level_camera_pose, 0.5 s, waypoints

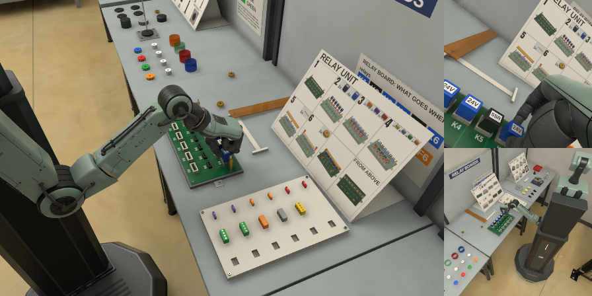R 7 726 715, 5 100 0, 95 -4 30, 8, tips 19 38 148, 22 76 150, 8 54 76, -13 52 68. Base. Camera 784, 0 71 71, 100 1 0
R502681429505600500595496530008t500500500i500500500m500500500r500500500 B500500500

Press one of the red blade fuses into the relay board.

R502681429505600500595496530017t500494501i498505500m500499511r500497511
